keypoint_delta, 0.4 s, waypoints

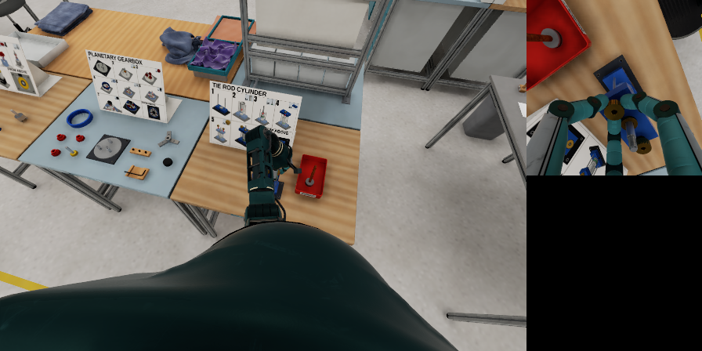R 55 761 450, 0 100 0, -97 0 -23, 20, tips 0 -17 153, 15 9 152, -17 10 152. Base. Camera 1720, 0 87 50, 100 0 0

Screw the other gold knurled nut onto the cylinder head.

R500500500479501476518501523t500518490i479487487m521487487 B500500500
